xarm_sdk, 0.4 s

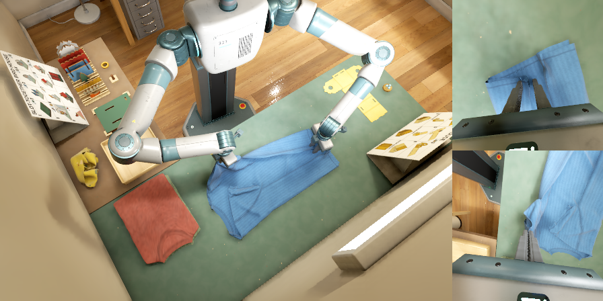R 459 -218 185, -10 -2 -99, 98 19 -10, 3. L 548 255 19, 0 0 -100, 99 -13 0, 28. Base. Camera 859 -393 1452, -32 16 -94, 43 91 1
right.set_servo_cartesian([458.8, -218.3, 185.1, -174.1, -0.1, 100.8])
right.set_gripper_position(17)
left.set_servo_cartesian([547.9, 254.6, 19.0, 179.9, -0.2, 82.7])
left.set_gripper_position(187)
base.move(0.0, 0.0, 0.0)

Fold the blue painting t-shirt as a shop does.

right.set_servo_cartesian([458.7, -218.4, 185.1, -174.1, 0.0, 100.7])
right.set_gripper_position(16)
left.set_servo_cartesian([542.9, 254.3, 19.4, 180.0, -0.2, 82.7])
left.set_gripper_position(114)
base.move(-0.1, 0.2, 0.0)
